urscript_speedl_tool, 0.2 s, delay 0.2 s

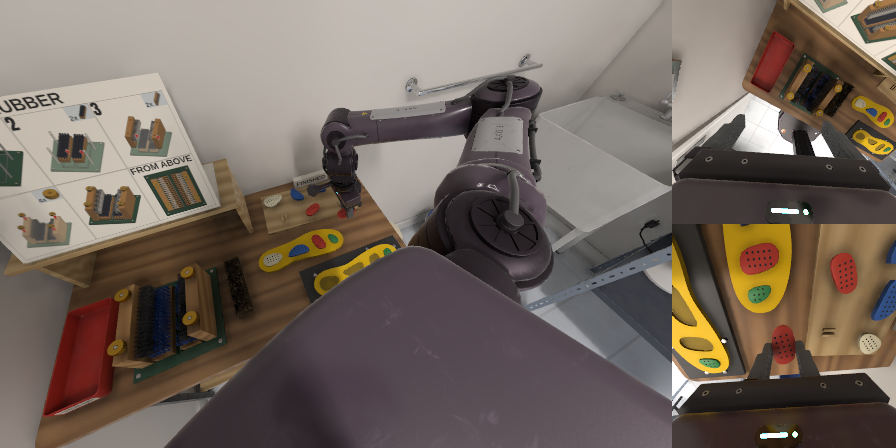R 36 555 449, 11 99 9, -43 -3 90, 32. L -505 226 60, 0 100 0, 66 0 75, 110. Base. Head -49 54. Camera 1447, 0 82 58, 100 0 0

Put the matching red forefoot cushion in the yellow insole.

speedl(in_tool([-0.001, -0.084, -0.001, -0.02, 0.06, -0.67]), a=5) # right
rq_move(193) # right
speedl(in_tool([0.000, 0.000, 0.000, 0.00, 0.00, 0.00]), a=5) # left
rq_move(0) # left
set_base([0.000, 0.000, 0.00])
set_head([0.00, 0.00])
